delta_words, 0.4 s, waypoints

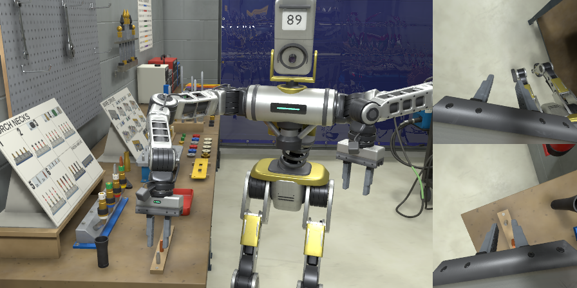R -141 546 948, -4 97 -25, -99 0 15, 29. L 380 436 1054, 0 100 0, -72 0 69, 47. Base. Camera 618, 0 29 96, 100 -1 0

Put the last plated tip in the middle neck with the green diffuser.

R left 2 down 39 away 1 L right 0 B500500500
